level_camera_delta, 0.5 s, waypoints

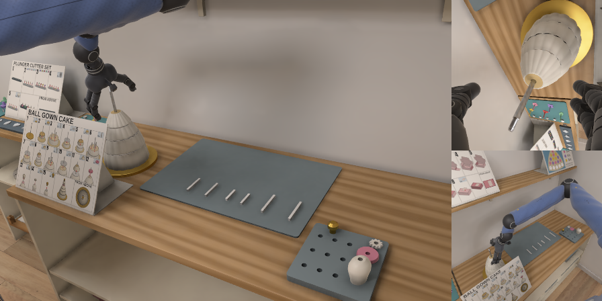R -458 519 1372, -1 84 54, -78 34 -53, 142, tips 0 -83 177, 15 81 178, -15 81 179. Base. Camera 788, -5 49 87, 100 10 0

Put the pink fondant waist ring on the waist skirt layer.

R591497419493513501467t500515500i500479500m500481500 B500500500
